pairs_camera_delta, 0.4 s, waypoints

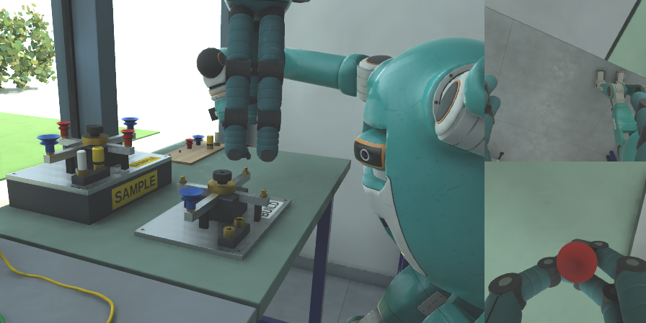R 2 -21 1044, 33 92 20, -11 25 -96, 0, tips 0 0 141, 12 13 147, -12 -5 140. L 9 -35 365, -3 96 26, 4 -26 96, 126, tips 0 75 145, 12 -74 147, -12 -74 147. Base. Camera 1150, 3 -96 -26

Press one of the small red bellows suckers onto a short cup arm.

R: position x=-3 y=+39 z=+20 rotation rx=+0.3 ry=+0.2 rz=-0.7 grip=+1 thumb thumb_x=+0 thumb_y=+21 thumb_z=-15 index index_x=+0 index_y=-28 index_z=-14 middle middle_x=+0 middle_y=-9 middle_z=-5 | L: position x=+0 y=+0 z=+0
